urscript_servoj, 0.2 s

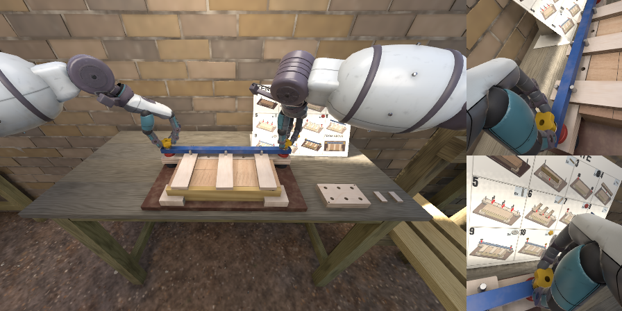R joints 135 37 -90 111 62 -101 102, 763 -98 128, 1 2 -100, 85 -53 0, 24, tips 20 35 153, 30 79 154, 5 79 154. L joints 137 74 -92 113 97 -60 -2, 697 325 129, 0 1 -100, -75 66 1, 25, tips 22 -37 153, 30 -82 154, 5 -82 154. Torso joints 277. Camera 263 13 420, 79 12 -60, 15 -99 0
servoj([2.3562, 0.6499, -1.5701, 1.9373, 1.0853, -1.7559, 1.7771]) # right
rq_move(203) # right
set_thumb([0.020, 0.035, 0.153]) # right
set_index([0.030, 0.079, 0.154]) # right
set_middle([0.005, 0.079, 0.154]) # right
servoj([2.3970, 1.2953, -1.6013, 1.9716, 1.6908, -1.0531, -0.0396]) # left
rq_move(202) # left
set_thumb([0.022, -0.037, 0.153]) # left
set_index([0.030, -0.082, 0.154]) # left
set_middle([0.005, -0.082, 0.154]) # left
set_torso([0.277])

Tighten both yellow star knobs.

servoj([2.3371, 0.5646, -1.5560, 1.8525, 1.1378, -1.9606, 2.0523]) # right
rq_move(234) # right
set_thumb([0.023, 0.053, 0.148]) # right
set_index([0.029, 0.067, 0.150]) # right
set_middle([0.006, 0.073, 0.152]) # right
servoj([2.3411, 1.2551, -1.5516, 1.8573, 1.9395, -1.1218, -0.4867]) # left
rq_move(233) # left
set_thumb([0.024, -0.056, 0.147]) # left
set_index([0.030, -0.071, 0.151]) # left
set_middle([0.006, -0.078, 0.152]) # left
